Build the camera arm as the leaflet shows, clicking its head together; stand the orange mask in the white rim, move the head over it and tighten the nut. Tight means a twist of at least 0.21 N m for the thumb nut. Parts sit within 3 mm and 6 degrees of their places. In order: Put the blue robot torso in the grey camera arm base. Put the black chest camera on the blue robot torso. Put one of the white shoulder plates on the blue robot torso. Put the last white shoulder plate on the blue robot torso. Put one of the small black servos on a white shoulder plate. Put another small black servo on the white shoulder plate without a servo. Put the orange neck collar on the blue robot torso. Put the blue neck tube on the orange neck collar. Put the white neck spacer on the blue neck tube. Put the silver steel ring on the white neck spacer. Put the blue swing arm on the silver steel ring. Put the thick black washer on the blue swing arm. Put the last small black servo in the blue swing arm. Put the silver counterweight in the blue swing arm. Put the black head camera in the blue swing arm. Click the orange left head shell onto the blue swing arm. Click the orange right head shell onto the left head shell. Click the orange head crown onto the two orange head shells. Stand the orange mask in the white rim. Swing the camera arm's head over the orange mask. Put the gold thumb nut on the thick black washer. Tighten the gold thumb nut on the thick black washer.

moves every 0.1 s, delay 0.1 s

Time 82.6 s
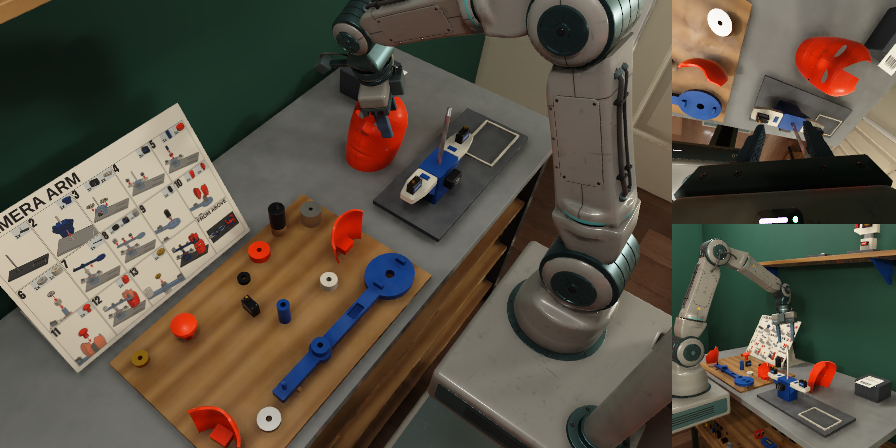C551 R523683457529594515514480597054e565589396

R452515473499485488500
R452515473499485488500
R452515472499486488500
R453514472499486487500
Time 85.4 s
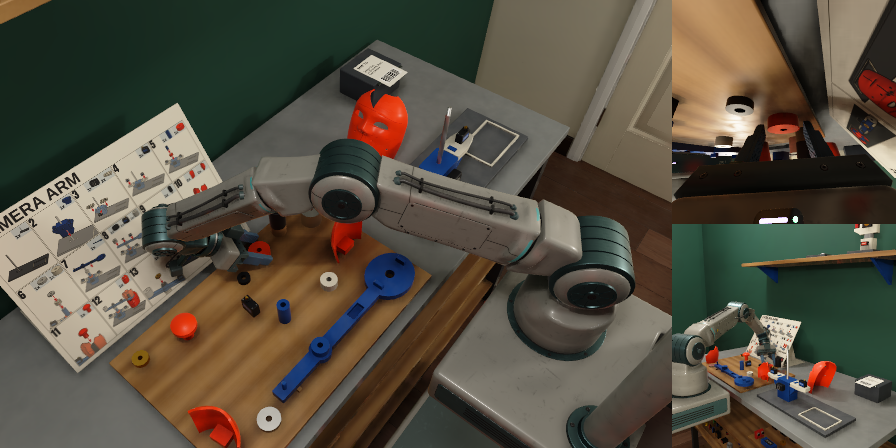C551 R462735424562570535451500587054e503652392

hold
R500500500500499500460
R500500500500499500460
R500500500500500500460
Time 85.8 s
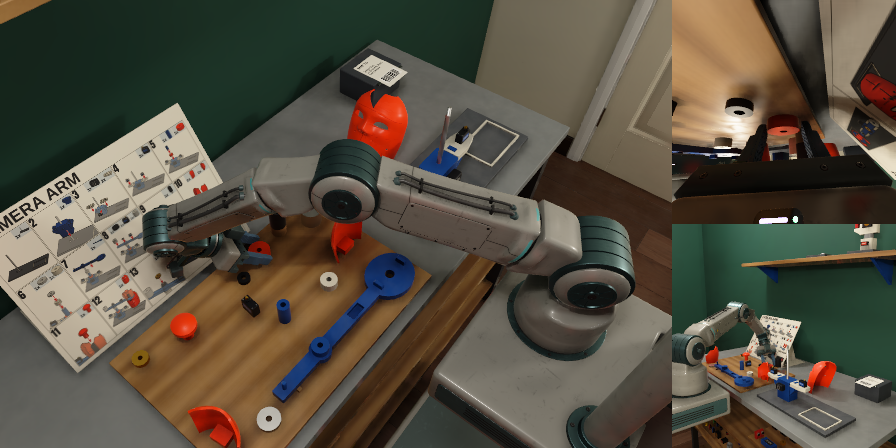C551 R462735424561571535450500587042e503652392

R500500500500500500490
R500499500500500500490
R500493500500500500490
R500486500
R500477500
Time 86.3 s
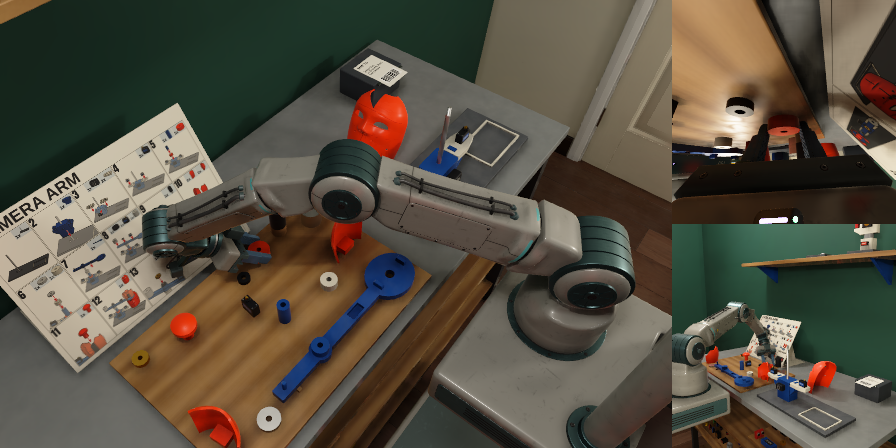C551 R462734424561570535450500587042e503652392

R500473500
R501476500
R500483500
R500491500
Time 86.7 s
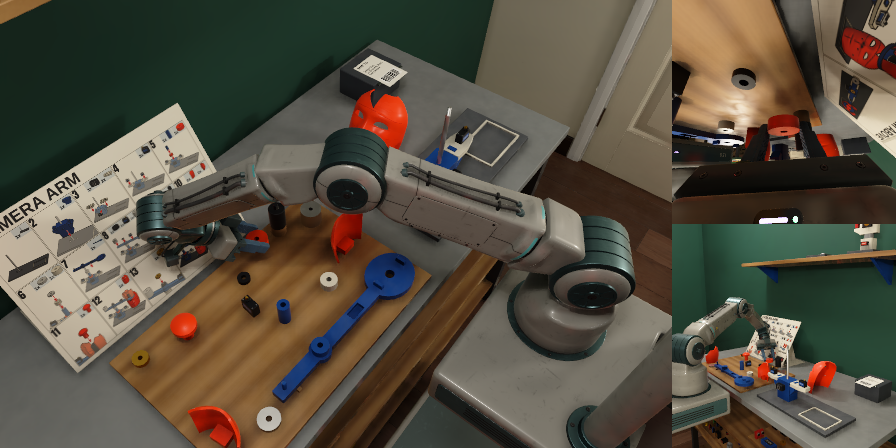C551 R462725424561571535450500587042e505646392

hold
hold
hold
R500490501
R502480502
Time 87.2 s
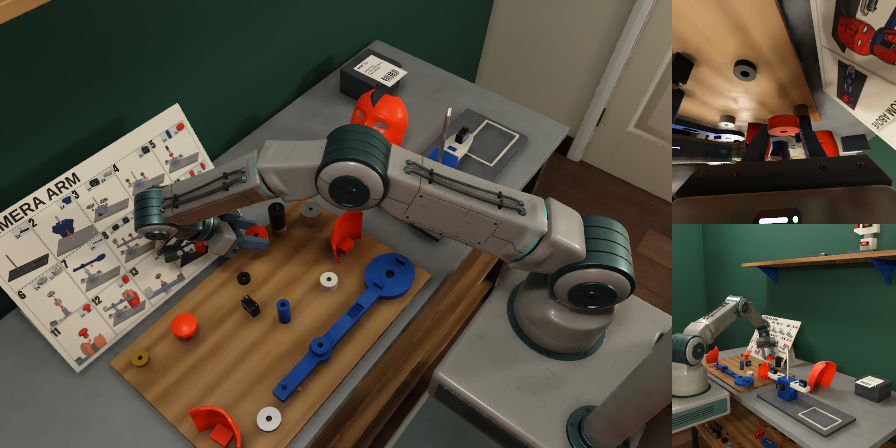C551 R462722424561571535450500587042e505645391

R510468505500499501500
R520464510500498501500
R532465516500496501500
R541472520499495500500
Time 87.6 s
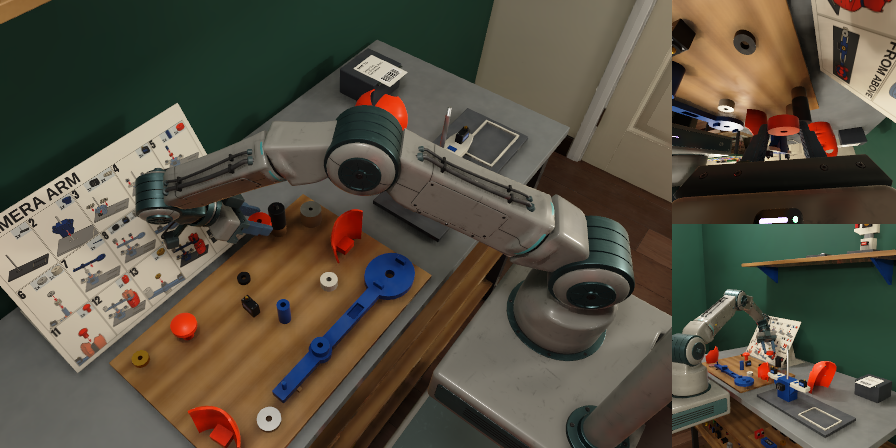C551 R466712426560571536449499586042e510635392

R545476522499494500500e536454510
R546478522499494500500
R546478522500494500500
R546478522500495500500
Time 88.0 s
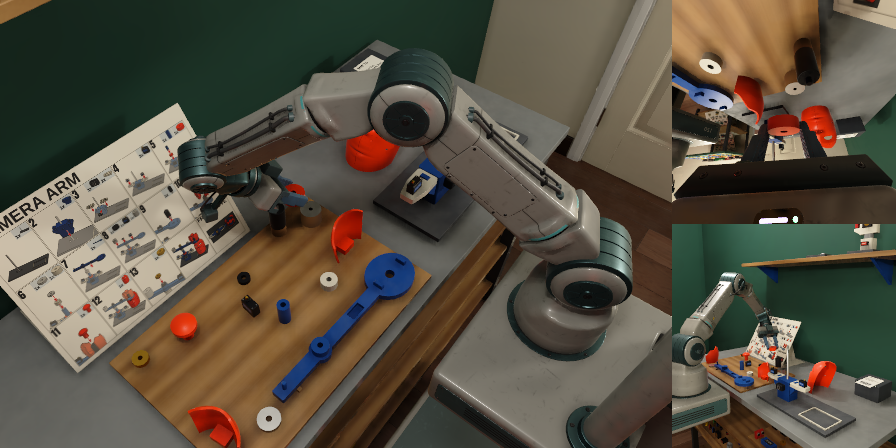C551 R483701434557572540442500582042e524615395

R545477522500495500500
R545477523500494499500
R546478523500494499500
R546478523500494500500
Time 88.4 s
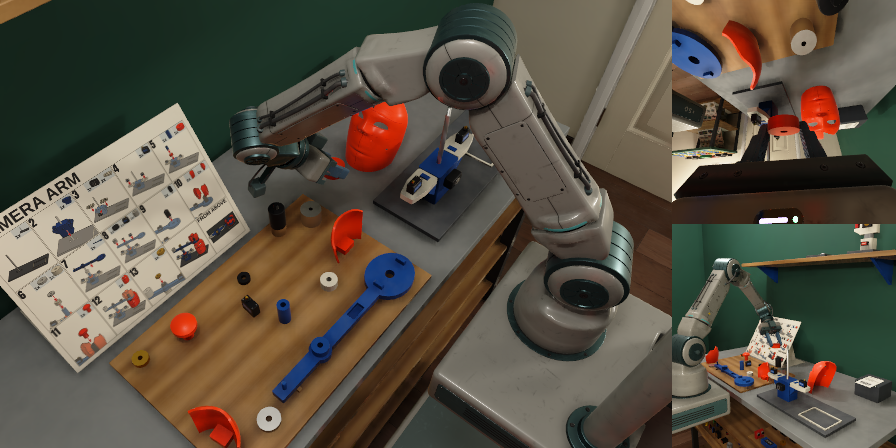C551 R502692443553572545436500577042e540601395

R546478523500495500500
R545477522500495499500
R545478522500494499500
R545478522500494500500
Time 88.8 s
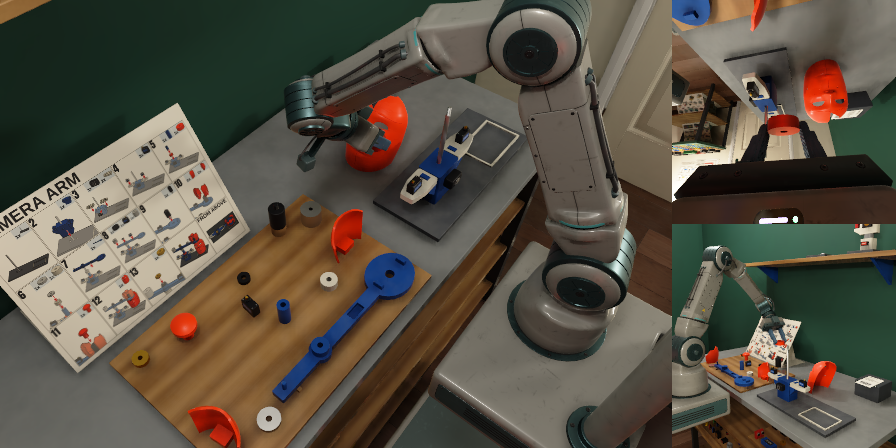C551 R521684452550572549430500571042e557592393

R544479521501495500500
R540481520501495499500
R530485516500496499500
R521489511500497499500
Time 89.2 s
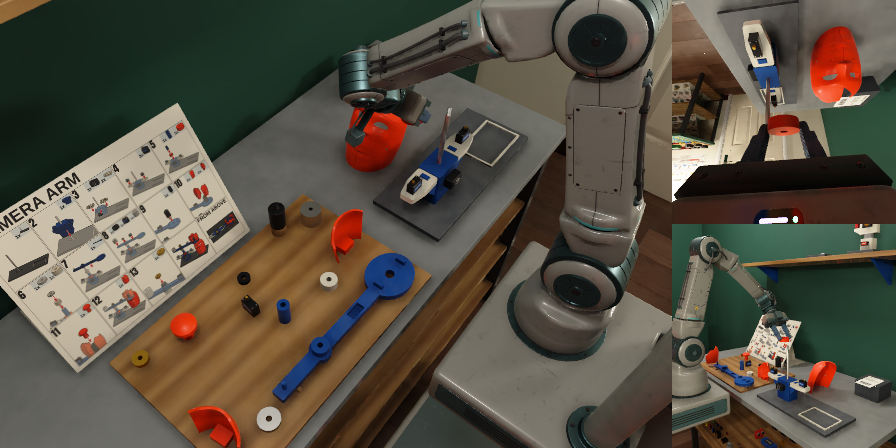C551 R539675460546571553424500565042e572586388

R510494505
hold
R500500500
hold
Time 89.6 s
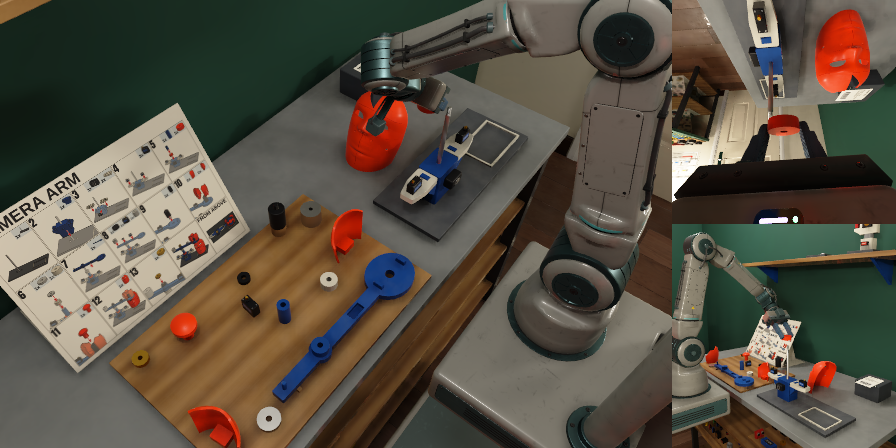C551 R544672463545571554423501563042e577585386

hold
R505501501
R510501503
R515501505501500501500
R517501506
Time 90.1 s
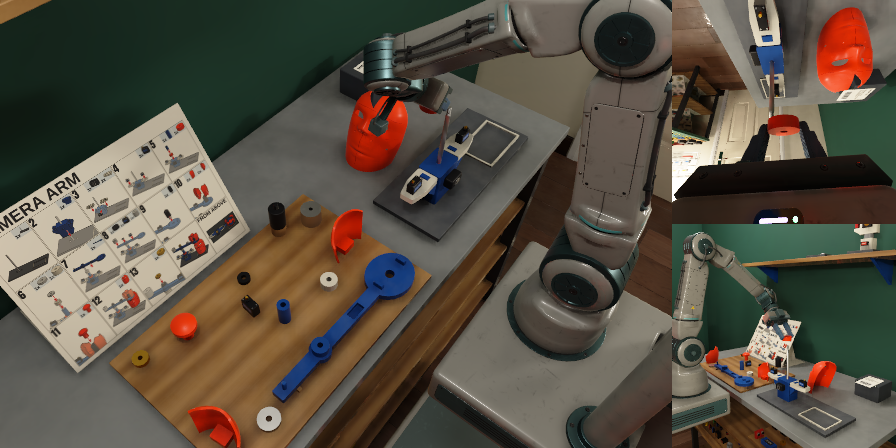C551 R546673464545571554423501563042e578585386

R518501506
R516501505
R512502504
R508502503
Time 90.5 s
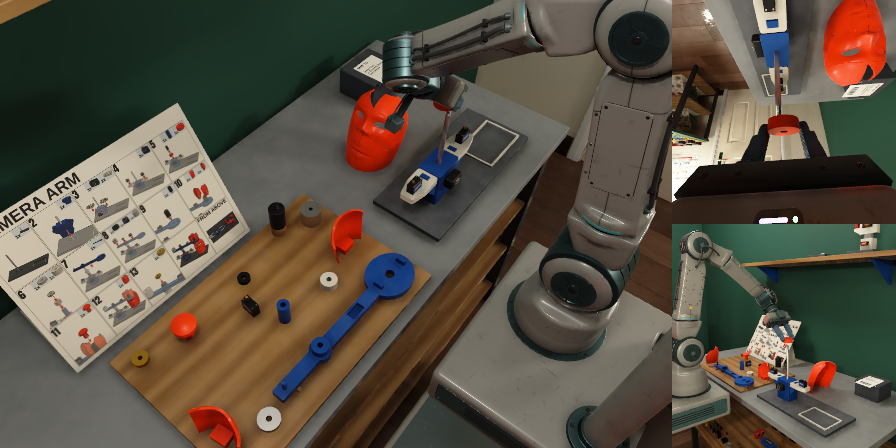C551 R553673466545570555423500563042e581584384

R505504502
R502506500
R500508500
R500510500
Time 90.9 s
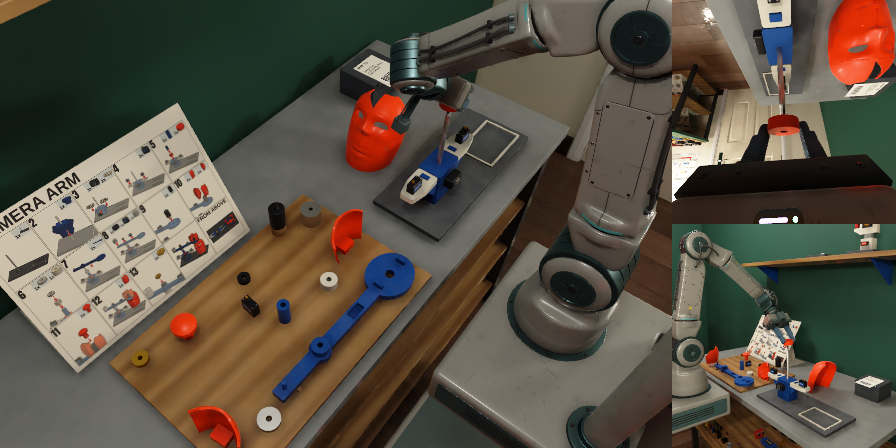C551 R555675467545570555423500563042e581584385

R500516500
R501523500
R500530500
R500536499
